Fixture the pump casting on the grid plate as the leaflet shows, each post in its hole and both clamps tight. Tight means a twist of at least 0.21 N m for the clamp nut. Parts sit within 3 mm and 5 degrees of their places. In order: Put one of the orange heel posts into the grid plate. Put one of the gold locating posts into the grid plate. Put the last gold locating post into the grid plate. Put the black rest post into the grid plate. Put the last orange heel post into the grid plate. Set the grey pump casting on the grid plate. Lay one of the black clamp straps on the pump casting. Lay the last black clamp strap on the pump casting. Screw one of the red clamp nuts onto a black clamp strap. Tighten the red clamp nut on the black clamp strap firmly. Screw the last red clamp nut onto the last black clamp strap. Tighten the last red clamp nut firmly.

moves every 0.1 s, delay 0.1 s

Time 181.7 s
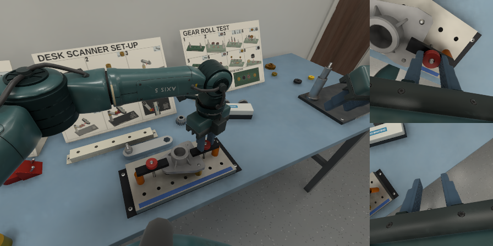C542 R589564335501587550600500499034e634540251 L515601335500600501583500556029e447539305

L500500500500553500500
L500500500500553500500
L500500500500553500500
L501500500500554500500
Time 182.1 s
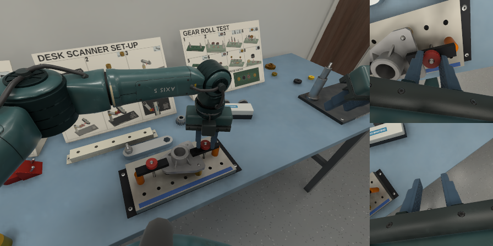C542 R589564335501587550600500499034e634540251 L515601335500600500599500484029e447540305

L501500500500554500500
L501500500500553500500
L501500499500553501500
L501500499500553501500
